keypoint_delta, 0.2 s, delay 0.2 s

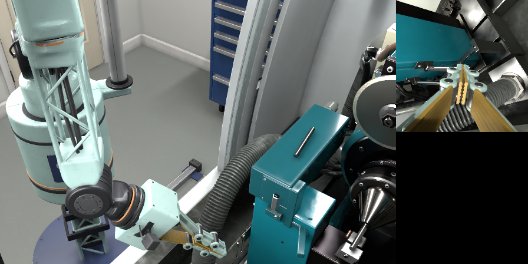R 47 817 581, 74 67 8, -66 75 -7, 0. Base. Camera 1777, 0 63 77, 100 0 0

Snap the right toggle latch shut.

R466440504527472498460540493 B500500500
